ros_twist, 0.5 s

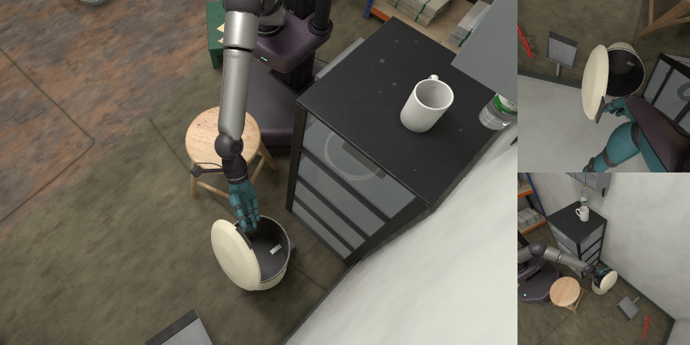R 624 484 642, 48 86 -19, -10 -17 -98, 96, tips 15 -12 123, 21 98 126, 4 106 125, -13 107 122, -28 104 102. Camera 736 711 1565, -25 -32 -91, -72 70 -4

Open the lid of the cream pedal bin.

twist: {linear: {x: 0.103, y: -0.015, z: 0.029}, angular: {x: 0.05, y: -0.04, z: -0.18}}
gripper: {position: 0.096}
thumb: {thumb_x: 0.000, thumb_y: 0.000, thumb_z: 0.000}
index: {index_x: -0.001, index_y: -0.001, index_z: -0.001}
middle: {middle_x: 0.000, middle_y: 0.000, middle_z: 0.000}
ring: {ring_x: 0.000, ring_y: 0.000, ring_z: 0.000}
little: {little_x: 0.000, little_y: 0.000, little_z: 0.000}
